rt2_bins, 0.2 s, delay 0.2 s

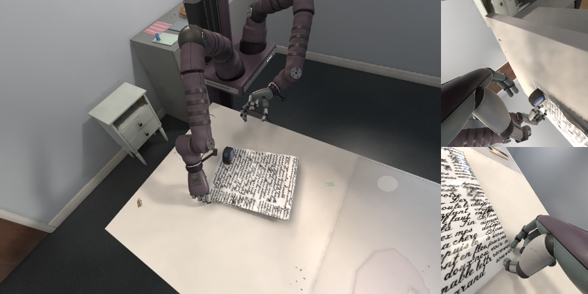R 332 -789 913, -1 0 -100, 69 -72 -1, 9, tips 16 26 140, 15 66 141, 6 35 80, -9 32 70, -22 32 62. L 348 -400 1006, 21 -96 -20, 95 15 26, 72, tips 15 1 140, 24 -86 141, 6 -85 140, -9 -32 70, -22 -31 63. Camera 664 -994 1754, -40 42 -81, 83 54 -13

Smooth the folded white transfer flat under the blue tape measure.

0 128 128 128 128 128 128 243 128 128 128 128 128 128 128 128 128 128 128 128 128 128 128 119 113 122 133 139 134 95 128 128 128 128 128 128 128 128 128 128 128 128 128 128 128
